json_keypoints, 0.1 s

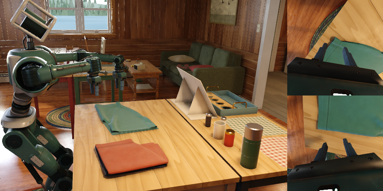R 380 139 914, 1 0 -100, 42 -91 0, 50. L 570 233 912, 1 0 -100, 42 -91 0, 50. Base. Camera 227 -1582 1462, 26 91 -31, 96 -27 1
{"right": {"points": [379.0, 139.1, 1033.7, 365.1, 171.1, 913.7, 394.7, 107.7, 913.8]}, "left": {"points": [569.7, 232.7, 1032.1, 585.1, 201.4, 912.1, 555.4, 264.7, 912.1]}, "base": [0.0, 0.0, 0.000]}

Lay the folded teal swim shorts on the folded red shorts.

{"right": {"points": [379.3, 139.0, 1033.5, 365.4, 171.0, 913.5, 395.0, 107.7, 913.6]}, "left": {"points": [569.7, 232.7, 1032.0, 585.1, 201.5, 911.9, 555.4, 264.8, 912.0]}, "base": [0.4, -1.4, -0.016]}
